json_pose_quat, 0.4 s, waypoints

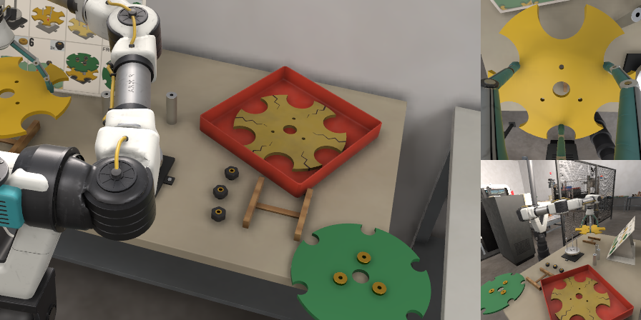R 518 219 159, 1 0 -100, -59 -80 -1, 175, tips 0 -98 197, 86 51 197, -87 51 197. Base. Camera -632 -439 1140, 73 6 -68, 14 -99 7
{"arm": {"position": [0.518, 0.219, 0.159], "rotation": [0.002, -0.950, 0.313, -0.002], "gripper": 0.175, "thumb": [0.000, -0.098, 0.197], "index": [0.086, 0.051, 0.197], "middle": [-0.087, 0.051, 0.197]}, "base": [0.000, 0.000, 0.000]}

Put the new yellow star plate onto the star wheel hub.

{"arm": {"position": [0.503, 0.100, 0.220], "rotation": [-0.002, -0.950, 0.313, 0.001], "gripper": 0.172, "thumb": [0.000, -0.046, 0.205], "index": [0.020, 0.011, 0.203], "middle": [-0.020, 0.011, 0.204]}}
